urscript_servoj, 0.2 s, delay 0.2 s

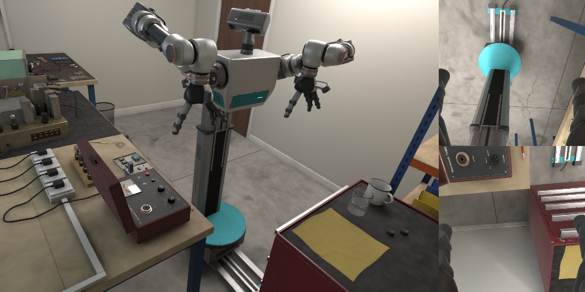R joints 8 127 -15 98 -54 81 88, 396 -537 1276, 0 0 -100, 0 100 0, 126, tips 0 -76 145, 23 103 129, 0 74 147, -23 103 129. L joints 116 2 -96 73 -63 93 -19, 473 -83 1281, 0 0 -100, 0 -100 0, 126, tips 0 76 145, 23 -102 130, 0 -74 147, -23 -102 130. Torso joints 801. Base. Camera 1081 -1048 1682, -64 59 -48, 62 77 11
servoj([0.1393, 2.2183, -0.2587, 1.7116, -0.9417, 1.4181, 1.5296]) # right
rq_move(0) # right
set_thumb([0.000, -0.076, 0.145]) # right
set_index([0.023, 0.103, 0.129]) # right
set_middle([0.000, 0.074, 0.147]) # right
set_ring([-0.023, 0.103, 0.129]) # right
servoj([2.0300, 0.0269, -1.6686, 1.2809, -1.1078, 1.6243, -0.3258]) # left
rq_move(0) # left
set_thumb([0.000, 0.076, 0.145]) # left
set_index([0.023, -0.102, 0.130]) # left
set_middle([0.000, -0.074, 0.147]) # left
set_ring([-0.023, -0.102, 0.130]) # left
set_torso([0.801])
set_base([0.000, 0.000, 0.0000])

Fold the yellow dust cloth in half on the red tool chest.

servoj([0.1378, 2.2180, -0.2581, 1.7106, -0.9415, 1.4181, 1.5292]) # right
set_thumb([0.000, -0.075, 0.145]) # right
set_index([0.023, 0.102, 0.129]) # right
set_ring([-0.023, 0.102, 0.129]) # right
servoj([2.0297, 0.0262, -1.6690, 1.2792, -1.1078, 1.6247, -0.3267]) # left
set_index([0.023, -0.103, 0.129]) # left
set_ring([-0.023, -0.103, 0.129]) # left
set_base([0.076, 0.000, -0.0737])
